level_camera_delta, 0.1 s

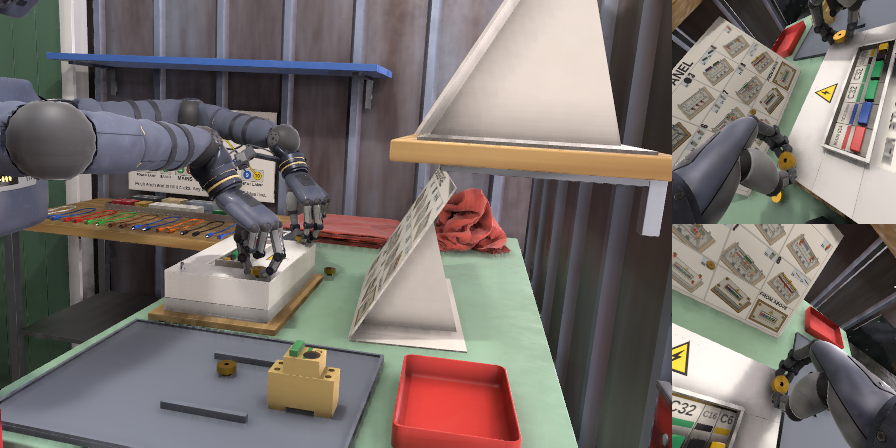R -118 269 949, 0 100 1, 93 0 -37, 18, tips 14 30 124, 24 63 125, 6 63 124, -10 43 56, -22 42 51. L -59 270 1217, 0 100 0, -64 -1 77, 19, tips 15 -30 124, 23 -64 125, 6 -63 124, -10 -43 56, -22 -42 51. Base. Camera 1192, 1 19 98, 100 -5 0

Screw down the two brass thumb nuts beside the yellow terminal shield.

R501499502499544500485t506513496i499493498m500496498r500500500l501499500 L500500500500545500485t501486496i499506498m500506498r500500500l500500500
